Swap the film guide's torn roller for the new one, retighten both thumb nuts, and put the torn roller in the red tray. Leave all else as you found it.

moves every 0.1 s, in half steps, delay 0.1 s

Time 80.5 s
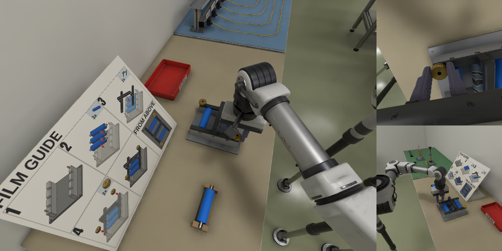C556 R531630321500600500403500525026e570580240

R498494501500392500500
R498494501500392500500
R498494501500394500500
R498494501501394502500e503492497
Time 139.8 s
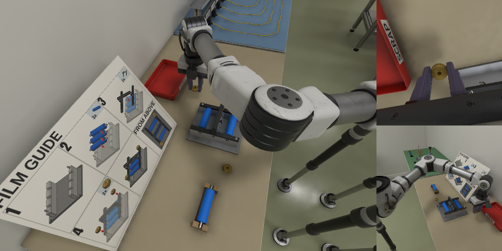C556 R499634377500600500594500467026e531567293

R500540500
R500520500
hold
hold
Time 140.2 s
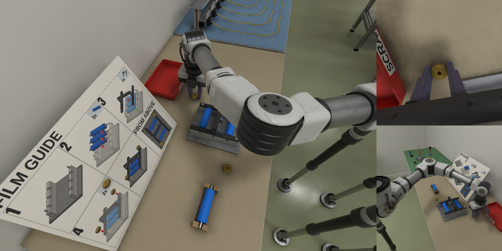C556 R499643377500600500594500467026e530571293

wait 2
R500500500
R500502500
R500506500
R500508500
R500508500
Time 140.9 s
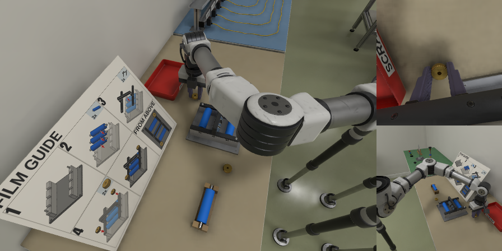C556 R499643377500600500594500467026e530571293

hold
R500502500
hold
hold
R500502500500500500516
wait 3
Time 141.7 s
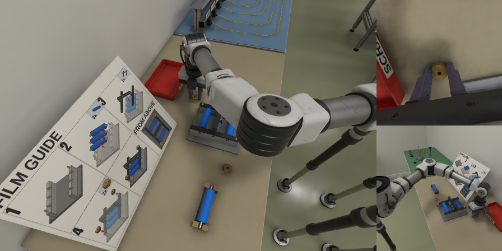C556 R499644377500600500594500467026e530571293

hold
R500502500
hold
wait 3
R500484500
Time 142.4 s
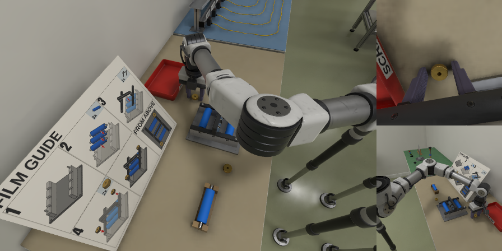C556 R499645377500600500594500467042e530572293

R501466502
R501444502
R502432499
R500424500
